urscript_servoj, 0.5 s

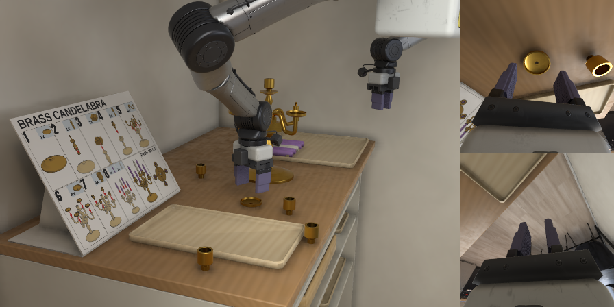R joints 68 66 -109 131 56 -68 78, 315 -290 1049, 0 0 -100, -8 -100 0, 28. L joints 49 58 -104 112 45 -58 -23, 310 290 916, 0 0 -100, -100 7 0, 67. Torso joints 578. Base. Camera -547 1145 1321, 71 -65 -26, -67 -74 1
servoj([1.1930, 1.1506, -1.9047, 2.2786, 0.9728, -1.1837, 1.3558]) # right
rq_move(179) # right
servoj([0.8500, 1.0037, -1.8125, 1.9618, 0.7806, -1.0075, -0.3963]) # left
rq_move(72) # left
set_torso([0.578])
set_base([0.000, 0.000, 0.0000])

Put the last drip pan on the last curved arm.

servoj([0.8339, 0.9892, -1.8133, 1.9336, 0.7675, -0.9905, -0.3943]) # left
set_base([0.000, 0.000, 0.0002])
